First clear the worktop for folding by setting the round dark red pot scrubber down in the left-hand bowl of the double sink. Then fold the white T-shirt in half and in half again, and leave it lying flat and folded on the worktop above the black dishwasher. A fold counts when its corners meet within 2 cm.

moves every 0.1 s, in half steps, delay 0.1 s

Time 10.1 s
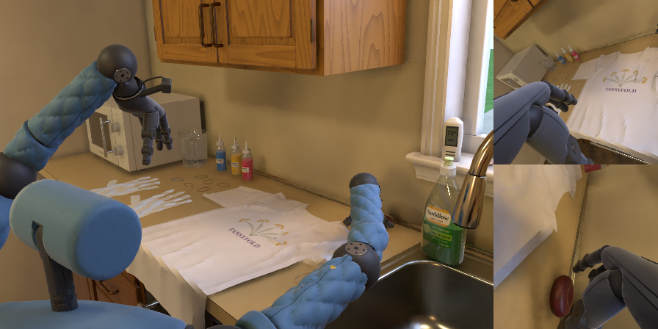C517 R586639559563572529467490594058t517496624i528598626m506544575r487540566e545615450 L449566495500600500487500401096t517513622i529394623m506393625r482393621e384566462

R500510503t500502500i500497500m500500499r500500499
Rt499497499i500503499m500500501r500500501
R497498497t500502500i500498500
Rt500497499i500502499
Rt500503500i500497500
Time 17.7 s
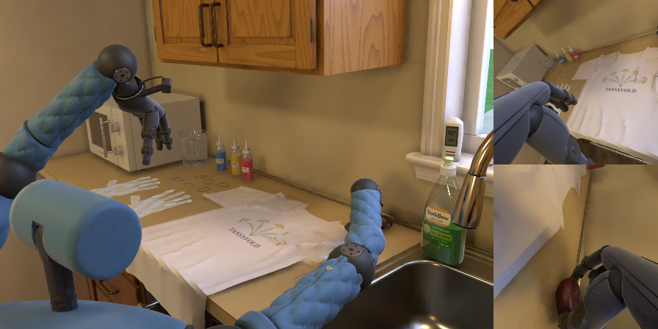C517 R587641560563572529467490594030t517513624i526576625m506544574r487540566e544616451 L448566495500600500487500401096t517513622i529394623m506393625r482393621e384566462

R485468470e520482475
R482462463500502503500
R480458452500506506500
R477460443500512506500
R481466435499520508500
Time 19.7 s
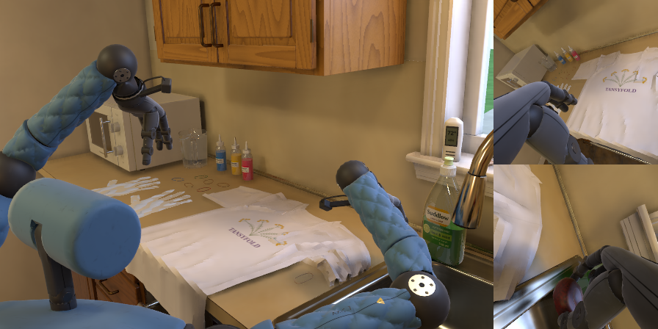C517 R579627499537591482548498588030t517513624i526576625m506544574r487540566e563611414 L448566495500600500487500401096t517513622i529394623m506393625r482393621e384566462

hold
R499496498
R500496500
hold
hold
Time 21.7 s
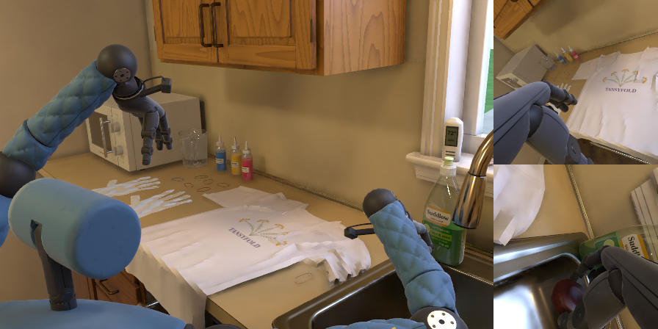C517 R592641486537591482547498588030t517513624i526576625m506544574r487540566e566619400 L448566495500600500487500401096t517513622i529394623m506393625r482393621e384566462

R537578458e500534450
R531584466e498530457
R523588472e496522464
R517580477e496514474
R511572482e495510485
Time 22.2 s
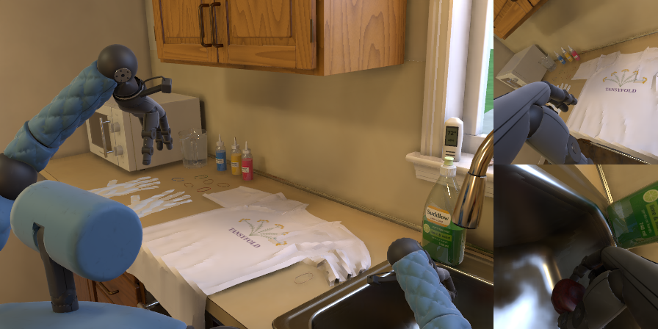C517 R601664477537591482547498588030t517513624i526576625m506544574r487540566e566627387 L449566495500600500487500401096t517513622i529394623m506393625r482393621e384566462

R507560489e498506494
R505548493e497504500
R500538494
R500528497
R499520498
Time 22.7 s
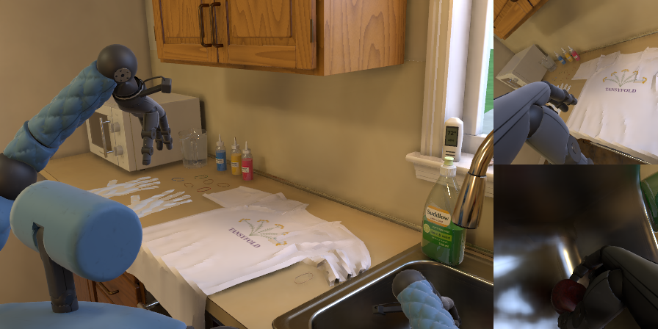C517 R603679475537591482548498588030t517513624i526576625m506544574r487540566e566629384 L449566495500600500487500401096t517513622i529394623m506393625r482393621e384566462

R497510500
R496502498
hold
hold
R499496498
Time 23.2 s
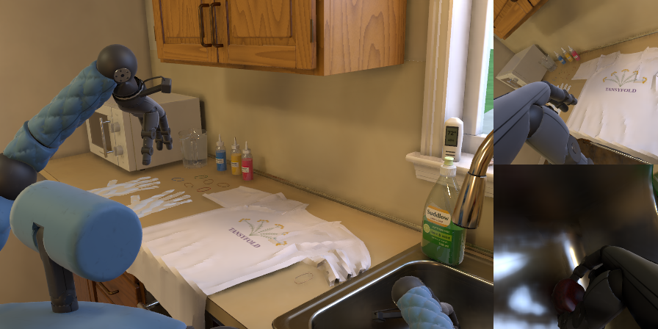C517 R603682475537591482548498588030t517513624i526576625m506544574r487540566e566629384 L448566495500600500487500401096t517513622i529394623m506393625r482393621e384566462

hold
hold
hold
Rt500502500i500498500
Rt500496500i500505501
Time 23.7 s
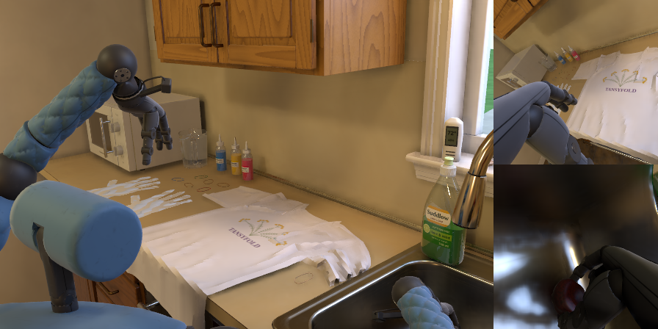C517 R603682475537591482548498588031t517513624i526576625m506544574r487540566e566629384 L448566495500600500487500401096t517513622i529394623m506393625r482393621e384566462

Rt500489500i501513500m500500501r500500501
Rt500488500i501515500
Rt500490499i501512499
Rt500495499i500506499
R496490498i500501500
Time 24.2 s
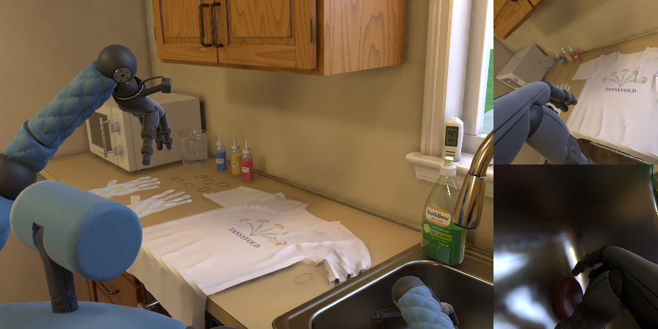C517 R603682475537591482548498588052t517500624i528593625m506544575r487540567e566629384 L448566495500600500487500401096t517513622i529394623m506393625r482393621e384566462

R494476500i500499500
R490456501
R483438504
R474424506t500501500
R468410509
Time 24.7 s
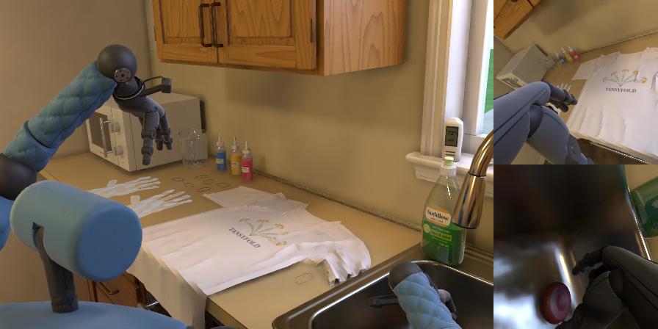C517 R600670476537591482547498588053t517499623i528593625m506544575r487540567e566628384 L448566495500600500487500401096t517513622i529394623m506393625r482393621e384566462

R461402510
R451398513501500502500
R443400517503502503500
R436406518502502506500
R429414519503502510500
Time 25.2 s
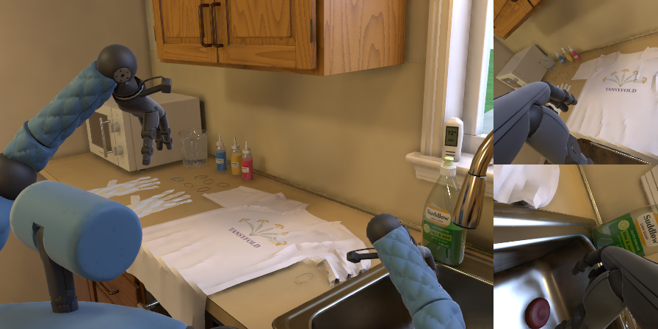C517 R586644480534592484548498588052t517500623i528593625m506544575r487540567e567623392 L448566495500600500487500401096t517513622i529394623m506393625r482393621e384566462

R422422519506504513500e500464550
R419432519506506513500e496460548 Le500498503
R421440518507506515500e492464546
R428450517506506516500e493468541
R439458515506504513500
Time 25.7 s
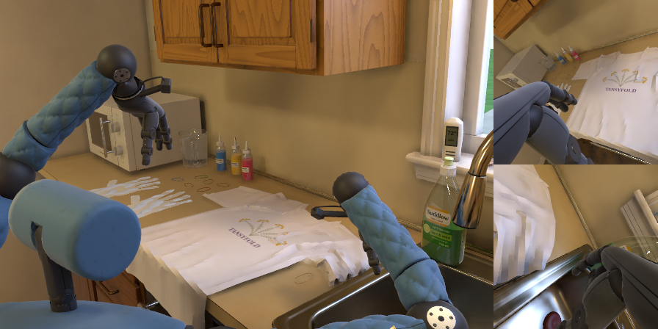C517 R567629485523597488552499586052t517500623i528593625m506544575r487540567e566616401 L448566495500600500487500401096t517513622i529394623m506393625r482393621e384566462

R455468509505502509500
R476484502
hold
R499498498
hold
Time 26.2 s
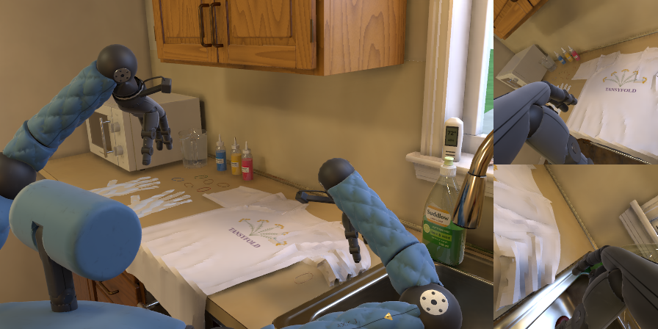C517 R560624487517598490553500585052t517500623i528593625m506544575r487540567e565612406 L449566495500600500487500401096t517513622i529394623m506393625r482393621e384566462

Ri500501500m500500501
Rt500497500i500504500m500501509
Rt500493500i501508500m500508529
Rt500489499i501510499m500534545
Rt500491499m500555538
Ri501505499m500551520
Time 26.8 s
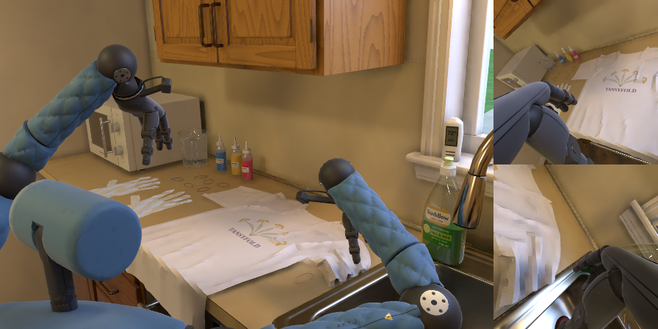C517 R560624487517598490553500585068t516493623i529601625m506552605r487540567e565612406 L448566495500600500487500401096t517513622i529394623m506393625r482393621e384566462

Rt501498499m500532503
Rm500514500
hold
Rt500499500m500502500
R496496498 L496498498
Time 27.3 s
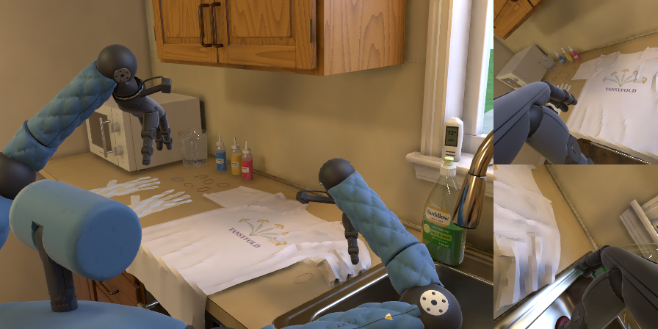C517 R560624487517598490553500585096t517488622i529605624m506606625r487540567e565612406 L448566495500600500487500401096t517513622i529394623m506393625r482393621e384566462

R486496499501502502500 L491506508500504500500
R470496499t500507502i500498501m500498500 L486516520500508500500t500498501i500502501m500502500r500502500e476508518
R452496499503502503500t500505502i500495501m500496500 L479530537500514500500t500496501i500504501m500505500r500505500e456508525
R436496499507504505500t500506502i499493501m500494500 L474540549500518500500t500494501i499506501m500507500r501507500e445514531
R422496501508504506500t500507501i499490500m500489500 L468552561500522500500t500491501i499510501m500511500r501510500e440532544
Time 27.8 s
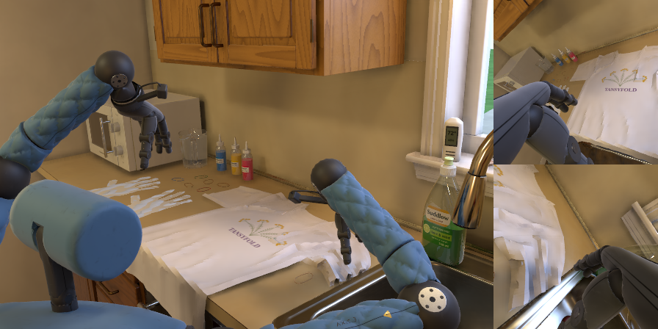C517 R552624487515599491555499584095t517491623i528600625m506604625r487540567e564610408 L445571501499600500479500402096t517510623i529397624m506396625r482397621e375568467

R411496500508504506500t500508501i500495500m500488500 L465560572499526498500t500491501i499507500m500512500r501512500e439548552
R403496501507506508500t500511500i499493500m500488500 L460564579499528498500t500488500i499510500m500512500r501512500
R401496501507506508500t500509499i499490500m500488500 L460564579502530499500t500488500i499510500m500512500r501512500
R401498501507506508500t500508499m500488500 L460566579502530499500t500489500i499511500m500512500r501512500
R401498501509506508500t499509500i499491500m500488500e472464550 L460568579500530500500t500488500i499511500m500512500r501512500
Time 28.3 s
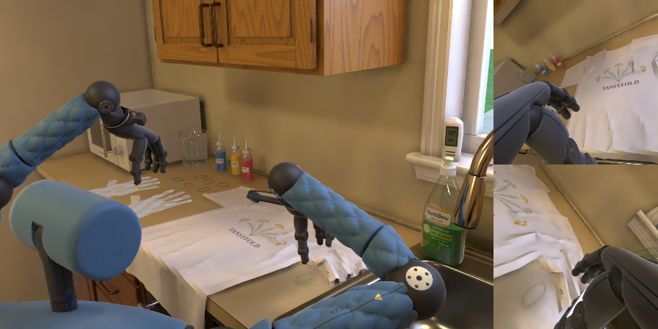C517 R527624488508600498559497581064t517505624i527586625m506586625r487540567e560605419 L436589522500600500455500411063t517493624i527413625m506415625r484415621e359582480

R398500501507506508500t499511500i499490500m500488500e467450547 L461570581500528500500t500489500i499511500m500512500r501512500
R399502499504506507500t500511500i499489500m500495500e458444549 L461570578502526499500t500490500i499512500m500505500r500505500
R401508501502508506500t500509500i500495500m500494500e452444552 L460572576502524499500t500492500i499506500m500505500r500505500
R403512501501510504500t500499500i500498500m500499500e442440552 L462576575500522500500t500498500i500504500
R405514500498510504500t500502499i500496499m500495499r500500499e435442553 L465576572500520500500m500501500
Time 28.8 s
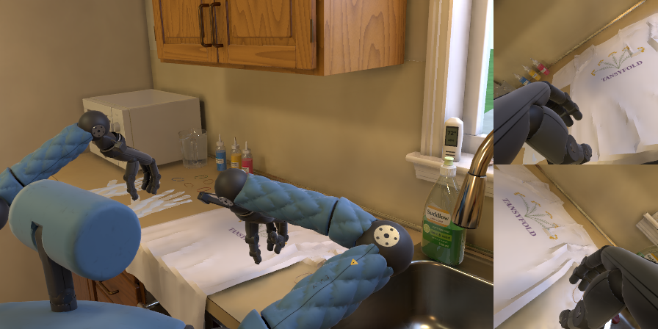C517 R503625489503600502564496577039t517518624i526574625m506573625r487540567e552593429 L427607542500600500435500424036t517480624i526428625m506427625r485427621e353595486

R408514500498510504500t500501500m500499500r500500499e432454556 L466576568502520499500t500497499i500504499m500502499
R419518501498508504500t500505500i500497500r500500501e436472555 L470574560502518499500t500498500i500501500m500501500
R429524500497508503500t500503500i500499500m500499500r500500501e441476545 L473570552501514502500t500497500i500502500m500501500
R448528497t500508499i500496500m500496499r500500498e454478529 L482560537501510502500t499500500i500499500
R466530497501504502500t500501500i500501500m500501500r500500499e467488520 L488552523502508499500
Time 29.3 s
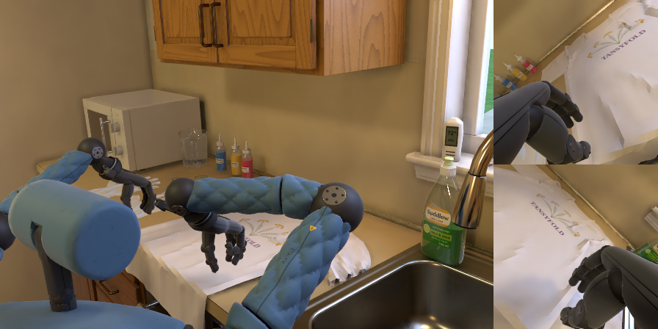C517 R479631489501600500571500571033t517521624i526570625m506570625r487540567e534581442 L418628560500600500423500436031t517477624i526430625m506429624r485429621e354608490

R480530498501502502500i500501500m500502500 L493542511t500501500
R490528498r500500501 L495534504
R496522498t500499500r500500501 L497524500
R499514498 L500514497
R500506497
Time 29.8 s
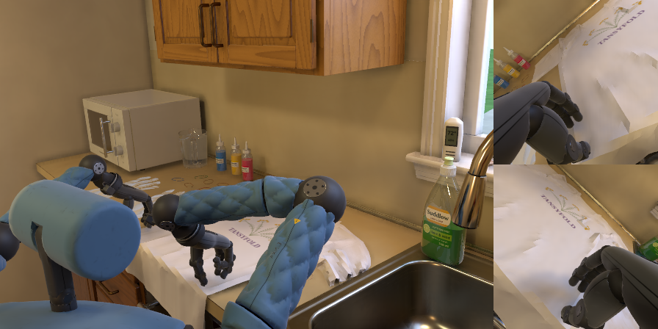C517 R474639489500600500572500570032t517523624i526570625m506571624r487540566e529580446 L416640564500600500421500439031t517477623i526430625m506429624r485429621e353615492

L499500496
hold
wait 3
L499496496
R502498499 L499494496
L499494496
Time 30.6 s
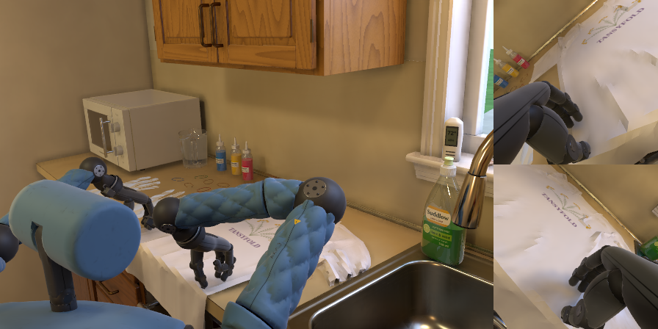C517 R474640489500600500572500570032t517523623i526570625m506571624r487540567e530581447 L416641564500600500421500439031t517477623i526430625m506429624r485429621e352615492

R500498497
hold
L499498496
hold
R500500497 L499500496
R500502497
R499502498 L500502497
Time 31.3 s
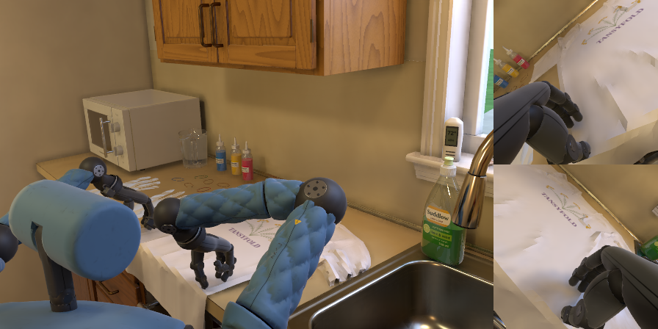C517 R475641489500600500572500570032t517523623i526570625m506571624r487540567e530581447 L416641564500600500421500439031t517477623i526430625m506429624r485429621e352616492

R499502498 L500502497
R499504498 L500502497
R500504497 L497500497
R500502497 L497500497
R500500497 L500500497
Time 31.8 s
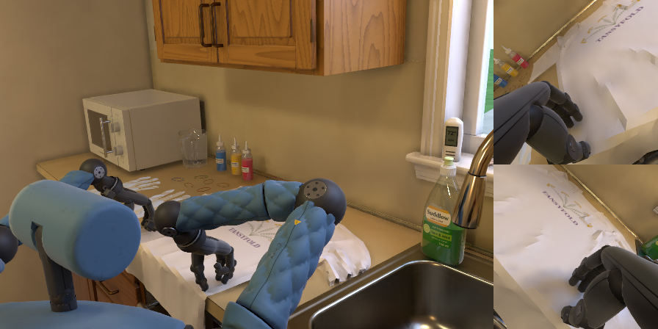C517 R474642489500600500572500570032t517523623i526570625m506571624r487540567e530581447 L416642564500600500421500439031t517477623i526430625m506429624r485429621e352616492

R499500498
hold
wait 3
R507498502 L504498499
R514500507 L510500502503498497500
R525500513i500501500 L516498507505496496500
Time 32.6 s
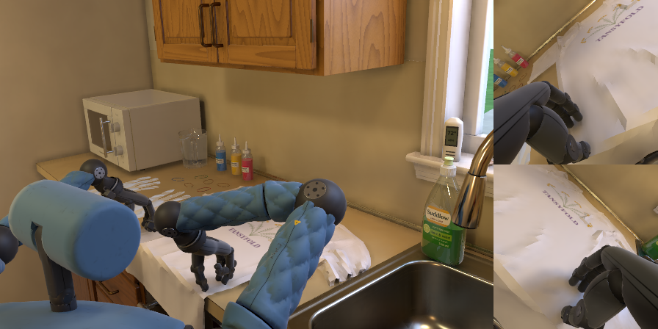C517 R475643490500600500572500570032t517523623i526570625m506571624r487540567e531582447 L417642564501600500421501439031t517477623i526430625m506429624r485429621e353617492

R534500518500502500500 L522498510506494495500
R544502523 L530498514508492493500
R550502528 L536500517509490492500
R554502530t500501500 L538500520511488491500t500499500
R556502531 L538502520512488490500
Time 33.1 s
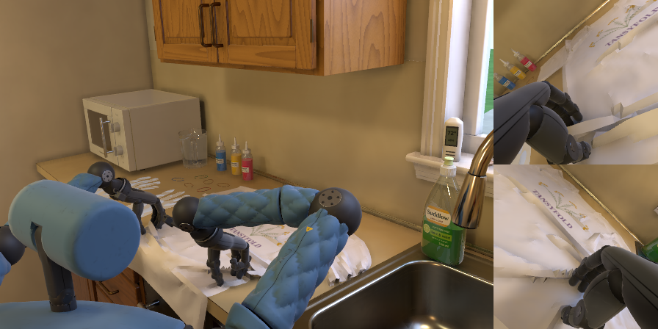C517 R486643496500600500572500569032t517522623i526570624m506571624r487540567e539587443 L425642569506600507426510433032t517478624i526430625m506429624r485429621e358618492

R557502533m500500501 L538502520511488491500
R557502533 L538502520509488489500t500499500
R558502534500502500500t501502501 L538500520509488489500
R557502533i500502501 L538500520511490491500
R556502531 L538498520512490490500
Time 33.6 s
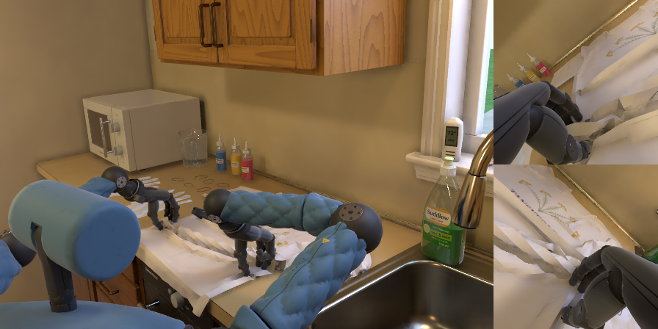C517 R499643505499600500572500569031t517522624i526570624m506569624r487540567e545592440 L434642575513598516435521427031t516477623i526430625m506429624r485429621e363618492

R554504530t500502500 L536496517511490491500
R549504526t500502499 L530496514509490492500
R541502520m500502500 L526496512509492492500
R530502517499502498500t500501499 L519496510508494493500
R522502510 L512496505505494496500
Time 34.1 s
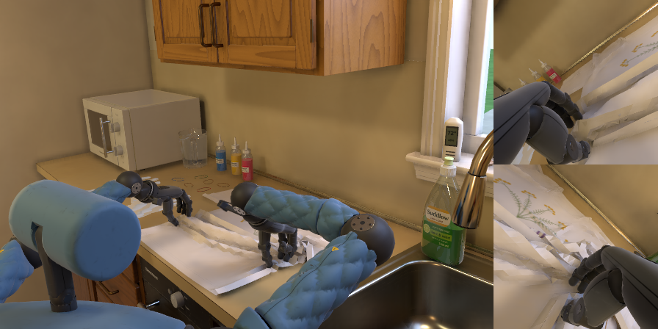C517 R514643513499600500573501569030t517524624i526570625m506570625r487540567e549596437 L445641581520594527444533424031t517477623i526430625m506429624r485429621e372619492

R511502504t500499500i500502500 L506496500
hold
R499502498500500500500
Rt500499500 Lt500501500
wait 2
Rt499499500
R497498497 L496494495
R492486491i500502500 L493482492
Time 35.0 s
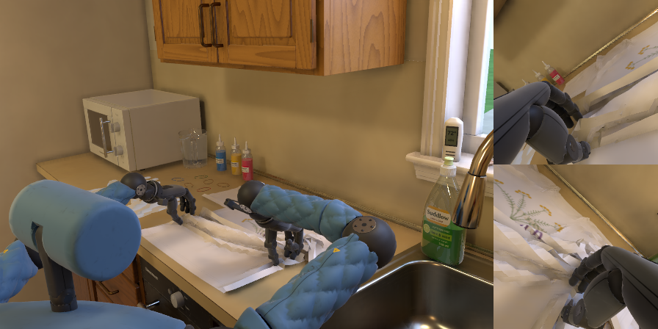C517 R516643515500600500573500568031t517523623i526570625m506571624r487540567e549596437 L446641582520594528445535424031t517477623i526430625m506429624r485429621e373619492

R481472484t500499500 L487470488498502501500
R467460473m500499500 L475462480495508504500
R451462461500498500500i500499500m500499500 L462466474491512508500
R436476447500496500500e486476502 L451480468488516513500
R425488440500496500500e482476507 L445492463483518517500
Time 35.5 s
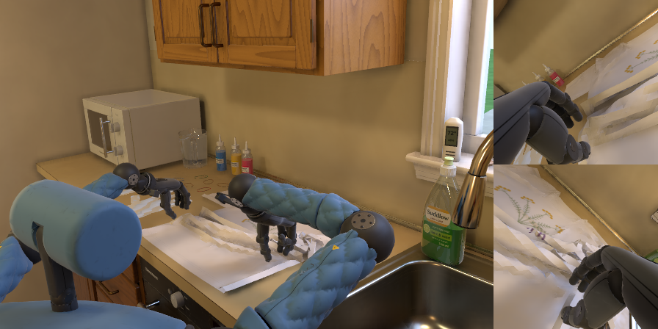C517 R510636509500600500573501569033t516522623i526572625m506571625r487540567e548593436 L441634579518595524441530425031t517477623i526430625m506429624r485429621e369616492

R420494437500496500500i500499500e476474512 L439500460480520517500
R421500436500496500500t500501500 L441506461480522517500
R427506439 L445510463483520517500
R437512448500498500500 L453514467486516515500
R455518462 L465520475489512509500
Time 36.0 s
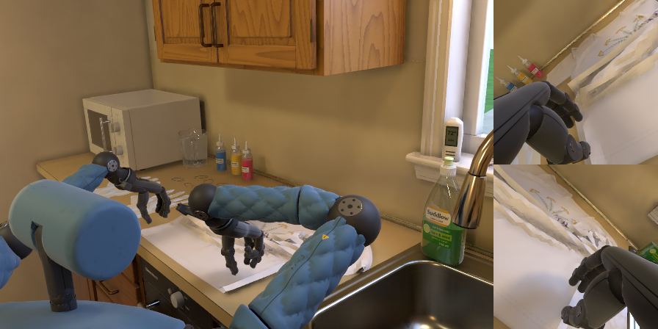C517 R488636491500600501570499571031t516523623i526571625m506571625r487540567e540585440 L425635568504600505424506436031t517478623i526430625m506429624r485429621e360614492

R469522474497498500500 L477524483492506507500
R483518486 L488522489
R491512492 L495514494
L496504495
hold
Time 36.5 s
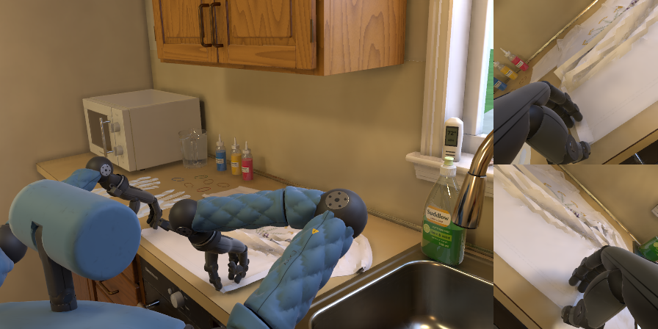C517 R482641487500600500569500572031t517523623i526571625m506571625r487540567e538585443 L420641565500600500421500439031t517478623i526430625m506429624r485429621e357617492

hold
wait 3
R499500498 L500500497
hold
R500500497 L497502497
R500502497
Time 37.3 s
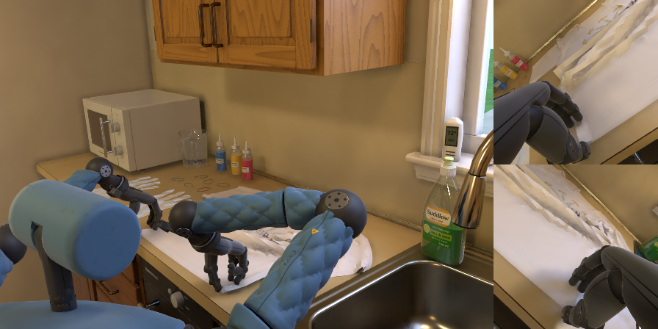C517 R482642487500600500569500572031t517523623i526571625m506571625r487540567e538585443 L420641565500600500421500439031t517478623i526430625m506429624r485429621e357617492

R499502498 L499500496
R497502497 L500500497
R497502497
R499504498 L499500496
Rt500504500i500495500m500495500 L499500496t500495500i500504500m500505500r500505500
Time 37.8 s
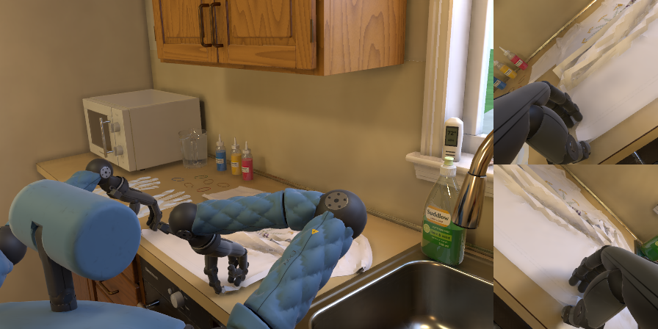C517 R482643487500600500569500572031t517523623i526571625m506571625r487540567e538586443 L420642565500600500421500439031t517478623i526430625m506429624r485429621e356617492

hold
Rt500504500i500495500m500495500 Lt500495500i500505500m500505500r500505500
R499502496t500504500i500495500m500495500 Lt500496500i500505500m500505500r500505500
Ri500495500m500495500 L500498497t500496500i500505500m500505500r500505500
R499500496t500503500i500495500m500495500 L500500497t500496500i500505500m500505500r500505500
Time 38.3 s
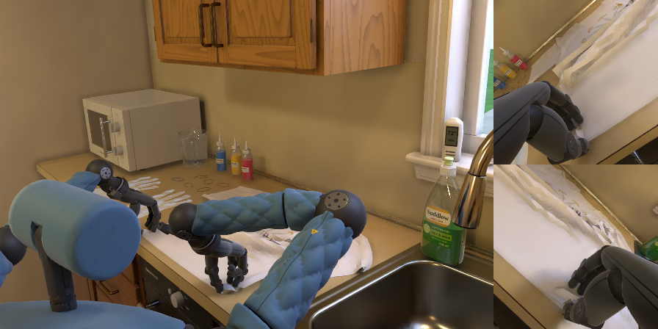C517 R482643487500600500569499572021t517528623i525565625m506565625r487540567e538586443 L420643565500600500421500439020t517472624i525435625m506436624r486435621e356618492

Rt500504500i500495500m500495500 L499504496t500496500i500505500m500505500r500505500
R500502497t500504500i500495500m500495500 L499504496t500496500i500505500m500505500r500505500
Rt500504500i500495500m500495500 L497504497t500496500i500505500m500505500r500506500
Rt500504500i499495500m500495500 L497506497t500495500i500505500m500505500r501506500
Rt500504500i499495500m500495500 Lt500495500i499505500m500505500r501506500
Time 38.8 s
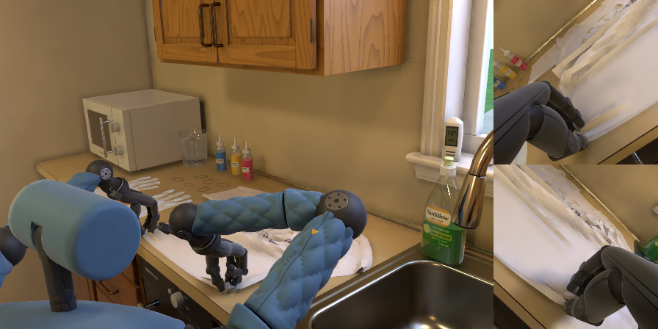C517 R482643487500600500569500572008t517533623i524558625m506557625r487540567e538586443 L420643565501600501421501439007t517467624i524442625m506443625r487443621e356618492

Rt500504500i499494500m500495500 Lt500495500i499506500m500505500r501506500
Rt500505500i499494500m500495500 Lt500494500i499506500m500505500r500506500
Rt500505500i499494499m500495500 Lt500494500i499506499m500506500
Rt500506500 L497504497t500493499
Rt501509497i500495498m500496498 Lt501484494i499510496m500505497
